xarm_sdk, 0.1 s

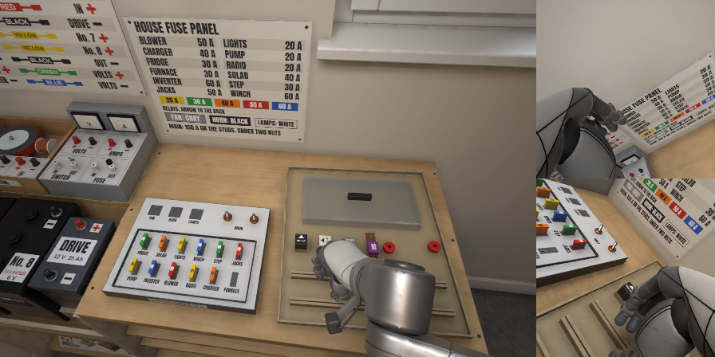R 509 -283 99, 0 1 -100, 93 36 0, 28, tips 15 29 134, 25 72 136, 7 73 135, -11 44 71. L 688 68 619, 0 0 -100, -100 0 0, 104, tips 9 10 133, 25 -112 135, 7 -113 135, -11 -113 131. Base. Camera 257 -187 711, 65 4 -76, 2 -100 -3
right.set_servo_cartesian([508.7, -282.6, 98.5, 179.8, -0.4, 111.0])
right.set_gripper_position(226)
right.move_thumb(15.0, 28.8, 134.0)
right.move_index(25.5, 72.3, 135.7)
right.move_middle(7.1, 73.0, 135.2)
right.move_ring(-10.7, 43.6, 71.4)
left.set_servo_cartesian([687.9, 68.5, 619.2, 179.9, 0.1, -90.0])
left.set_gripper_position(850)
left.move_thumb(8.8, 9.9, 133.1)
left.move_index(24.9, -112.5, 134.8)
left.move_middle(6.5, -112.6, 135.3)
left.move_ring(-11.3, -113.2, 131.3)
base.move(0.0, 0.0, 0.0)

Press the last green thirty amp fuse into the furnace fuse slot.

right.set_servo_cartesian([503.7, -315.2, 96.4, 180.1, -0.1, 103.5])
right.set_gripper_position(225)
right.move_thumb(15.2, 28.2, 134.1)
right.move_index(25.5, 72.0, 135.7)
right.move_middle(7.0, 73.0, 135.2)
right.move_ring(-11.3, 43.2, 70.7)
left.set_servo_cartesian([688.2, 68.9, 619.0, 179.9, 0.1, -90.0])
base.move(0.0, 0.2, 0.0)
